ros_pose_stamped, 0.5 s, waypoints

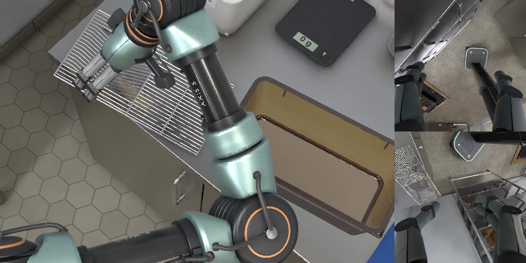R 411 -352 471, 3 43 -90, -67 68 30, 68, tips 0 -48 146, 12 37 147, -12 37 147. L 315 326 494, 0 0 -100, 0 -100 0, 126, tips 0 75 145, 12 -74 147, -12 -74 147. Camera -75 -429 1348, 40 -6 -91, -8 -100 3
right_pose: {position: {x: 0.4107, y: -0.3516, z: 0.4708}, orientation: {x: -0.346, y: 0.911, z: 0.202, w: 0.093}}
right_gripper: {position: 0.0681}
right_thumb: {thumb_x: 0.0000, thumb_y: -0.0479, thumb_z: 0.1459}
right_index: {index_x: 0.0115, index_y: 0.0373, index_z: 0.1468}
right_middle: {middle_x: -0.0115, middle_y: 0.0373, middle_z: 0.1468}
left_pose: {position: {x: 0.3148, y: 0.3259, z: 0.4935}, orientation: {x: -1.000, y: 0.000, z: 0.001, w: 0.000}}
left_gripper: {position: 0.1261}
left_thumb: {thumb_x: 0.0000, thumb_y: 0.0751, thumb_z: 0.1454}
left_index: {index_x: 0.0115, index_y: -0.0741, index_z: 0.1465}
left_middle: {middle_x: -0.0115, middle_y: -0.0741, middle_z: 0.1465}

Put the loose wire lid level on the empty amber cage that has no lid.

right_pose: {position: {x: 0.4949, y: -0.3430, z: 0.3794}, orientation: {x: -0.526, y: 0.742, z: 0.277, w: 0.309}}
right_gripper: {position: 0.0437}
right_thumb: {thumb_x: 0.0000, thumb_y: -0.0321, thumb_z: 0.1439}
right_index: {index_x: 0.0115, index_y: 0.0234, index_z: 0.1449}
right_middle: {middle_x: -0.0115, middle_y: 0.0234, middle_z: 0.1449}
left_pose: {position: {x: 0.3144, y: 0.3253, z: 0.4940}, orientation: {x: -1.000, y: 0.000, z: 0.000, w: 0.000}}
